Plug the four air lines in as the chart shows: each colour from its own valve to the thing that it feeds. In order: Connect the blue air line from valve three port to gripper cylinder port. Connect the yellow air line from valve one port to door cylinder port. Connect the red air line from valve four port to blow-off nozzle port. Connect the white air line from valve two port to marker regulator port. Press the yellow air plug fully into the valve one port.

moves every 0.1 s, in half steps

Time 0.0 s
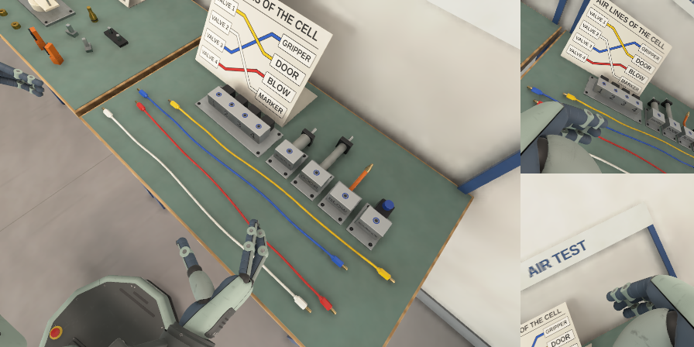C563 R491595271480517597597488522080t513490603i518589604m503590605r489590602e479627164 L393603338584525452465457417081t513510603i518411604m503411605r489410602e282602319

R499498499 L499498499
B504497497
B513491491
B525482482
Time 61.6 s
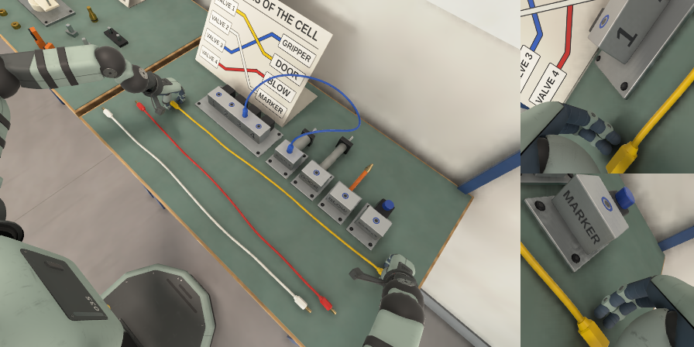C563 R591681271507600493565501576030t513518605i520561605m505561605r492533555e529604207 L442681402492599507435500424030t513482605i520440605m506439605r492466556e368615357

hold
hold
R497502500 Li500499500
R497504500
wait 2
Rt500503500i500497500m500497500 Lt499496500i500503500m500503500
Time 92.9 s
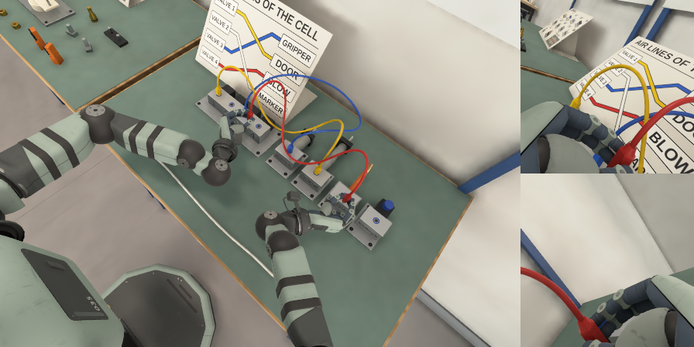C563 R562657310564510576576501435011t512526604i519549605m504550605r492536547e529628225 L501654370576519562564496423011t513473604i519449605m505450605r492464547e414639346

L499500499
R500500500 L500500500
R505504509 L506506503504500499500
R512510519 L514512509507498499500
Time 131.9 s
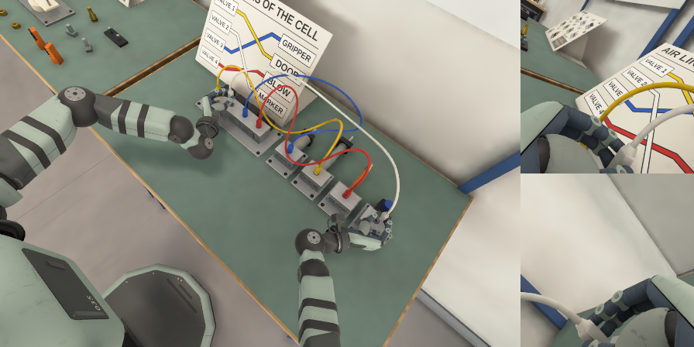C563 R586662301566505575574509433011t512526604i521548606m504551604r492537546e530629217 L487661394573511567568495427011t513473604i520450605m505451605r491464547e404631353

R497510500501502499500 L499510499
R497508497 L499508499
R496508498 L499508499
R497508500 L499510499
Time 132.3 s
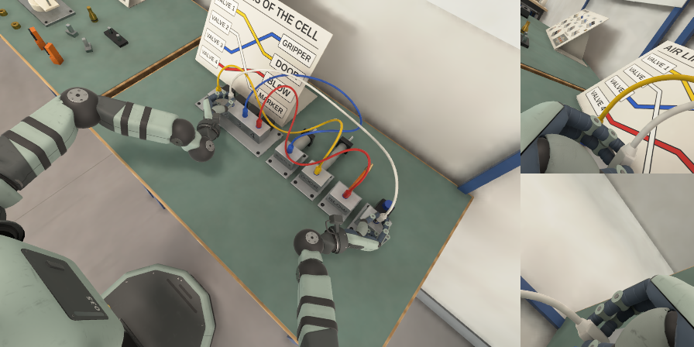C563 R586665301567505574574509433011t512526604i521548606m504551604r492537546e530630219 L487663394574510567568495426011t513473604i520450605m505451605r491464547e405631352

R497508500 L496508498
L496504498
Lt502479491m500508496
L499500499
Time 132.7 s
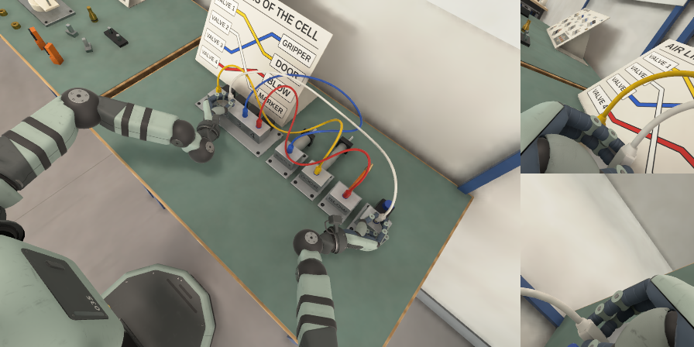C563 R586666301567505574574509433011t512526604i521548606m504551604r492537546e530631220 L487665394574510567568495426010t513473604i520450605m505451605r491464547e406632352

hold
hold
hold
hold
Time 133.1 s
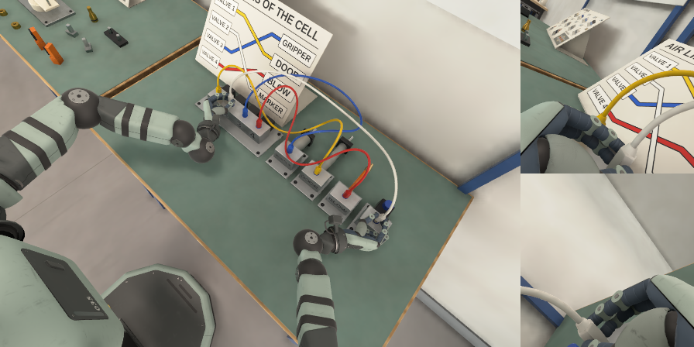C563 R586666301567505574574509433011t512526604i521548606m504551604r492537546e530631220 L487665394574510567568495426010t513473604i520450605m505450604r491464547e406632352

hold
hold
hold
hold
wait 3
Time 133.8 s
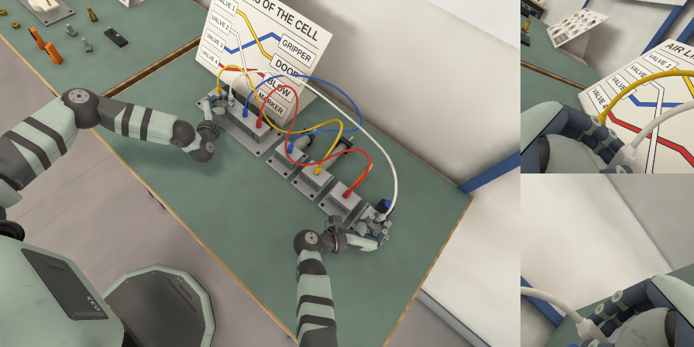C563 R586666301567505574574509433011t513526604i521548606m504551604r492537546e530631220 L487665394574510567568495426010t513473604i520450605m505450604r491464547e406632352

R499504499 L499504499
R499508499 L499508499
hold
Rt502517494i497491497
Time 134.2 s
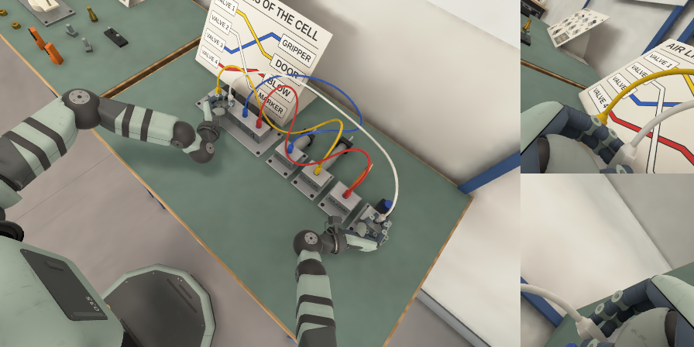C563 R586666301567504574574509433011t513526604i521549606m504551604r492537546e530631220 L487665394574510567568495426010t513473604i520450605m505450605r491464547e406632352

R497504500t502519492i497490496m500493497
Rt502521492i497489496
Rt502522491i498488495m500492496 Lt501479492
hold
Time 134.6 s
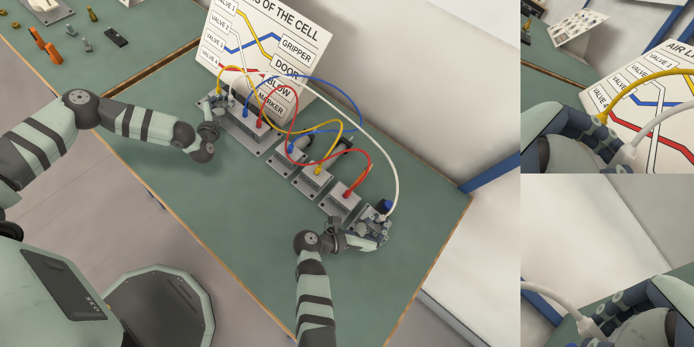C563 R586666301567504574574509433010t514527604i520549606m505551604r492537546e530631220 L487665394574510567568495426010t513473604i520450605m505450605r491464547e406632352

hold
hold
hold
R499504501 L500506500
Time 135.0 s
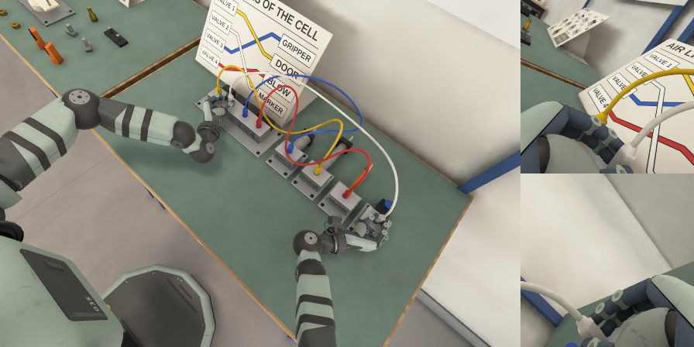C563 R586667301567504574574509433010t514527604i521549606m505551604r492537546e530631220 L487665394574510567568495426010t513473604i520450605m505450605r491464547e406632352

R497508503 L501508499
R497512503 L501510499
R497514503 L501514499
hold
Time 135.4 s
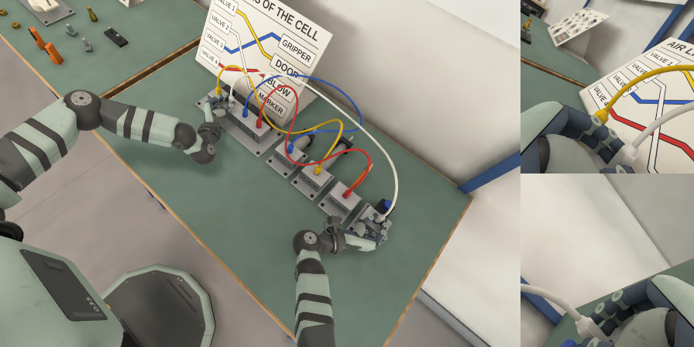C563 R586668301567504574573509433010t514527604i521549606m505551604r492537546e529632221 L487667394573510567568495427010t513473604i520450605m505450605r491464547e407632351

R496508501t501521492i497488496
hold
hold
hold
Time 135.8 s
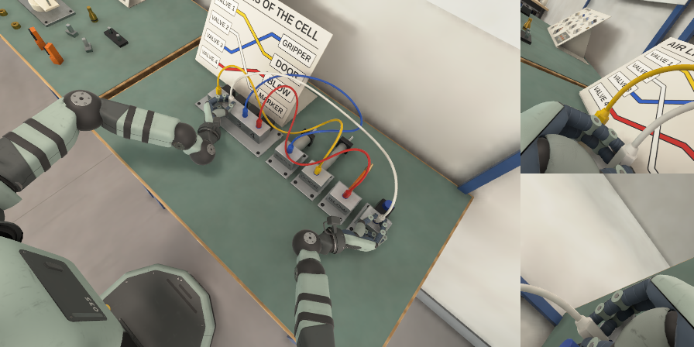C563 R586668301567504574573509433010t514527604i521549606m505551604r492537546e529632221 L487667394573510567568495427010t513473604i520450605m505450605r491464547e407632351

R496506501493500507500 L500506497497500503500
R496504501488500511500t502530485i496482492m499487494r500499501 Lt503471486i497515494m499514493
R496506501491498508500t503535480i495479490m499484492 L500510497t504466481i497518492m499517491
R499510501t503536479i492479490m499482491 L500512497t504465481i497519492m499518491
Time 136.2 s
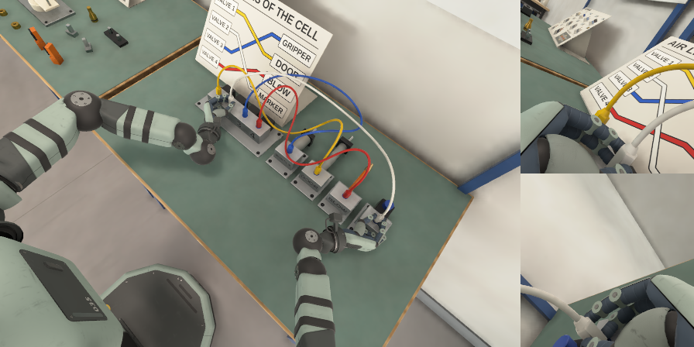C563 R586668301567511574573509432009t514528604i523548606m503550604r492536547e529633219 L487667394573511567568495427009t513472604i522450605m505450604r491464547e407633351

R497512503 L500514497
R496514504i494478490 L501514499m499517491
R497516506m497485493r500501499 L504516499t503464480
R497518506 L504518499
